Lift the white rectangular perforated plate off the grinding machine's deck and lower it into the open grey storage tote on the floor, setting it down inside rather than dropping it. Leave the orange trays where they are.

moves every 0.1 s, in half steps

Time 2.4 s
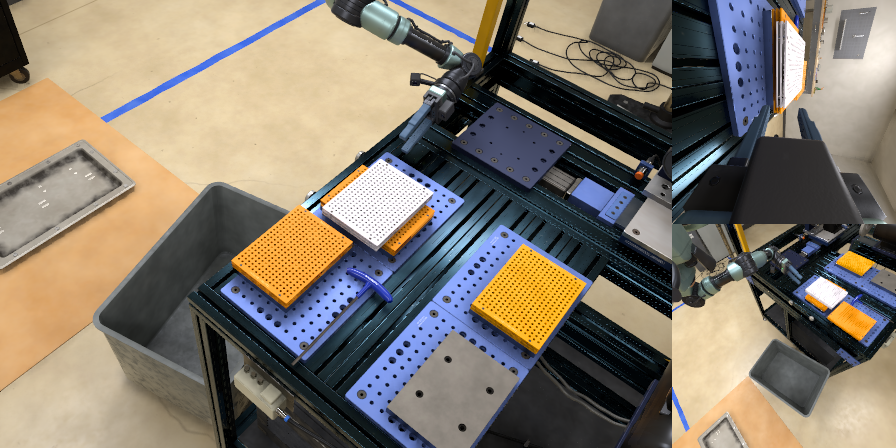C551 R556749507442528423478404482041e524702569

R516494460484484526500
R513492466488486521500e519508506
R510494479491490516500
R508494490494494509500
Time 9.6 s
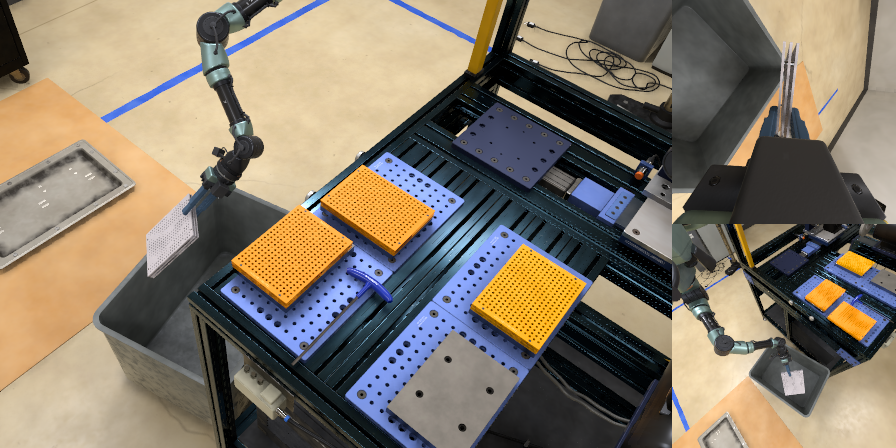C551 R426831514439574472427434485018e440741589

R473554507502504496500
R483534504502504499500
R493516500
hold
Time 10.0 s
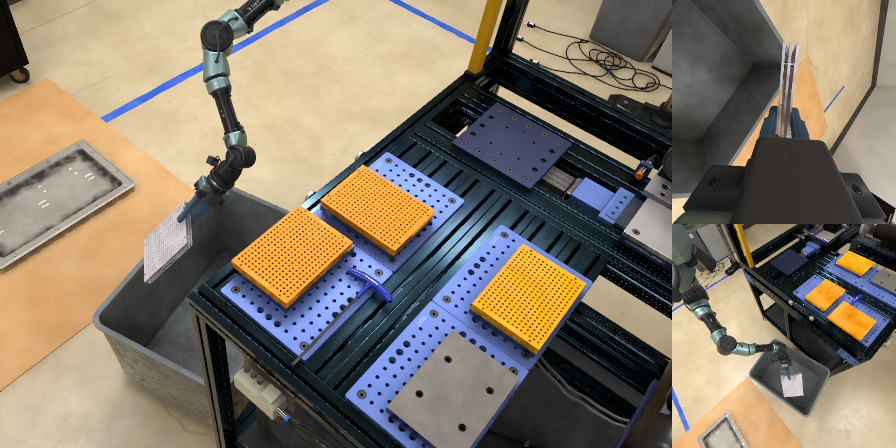C551 R423838515440575475425435486018e442746590

hold
hold
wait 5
R500502500
R500514500e499510498
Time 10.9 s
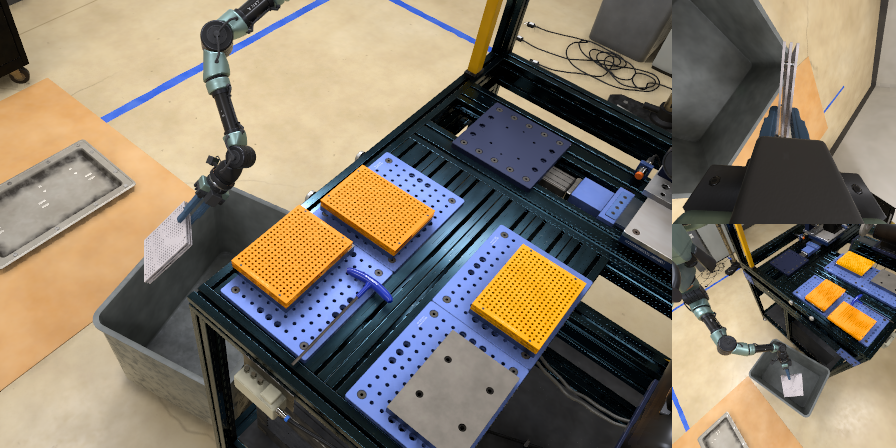C551 R423838515440575474425435486018e442746590

R500530500e496528498
R500544500e498542501
R500550500e503548500
R502550499e503548500
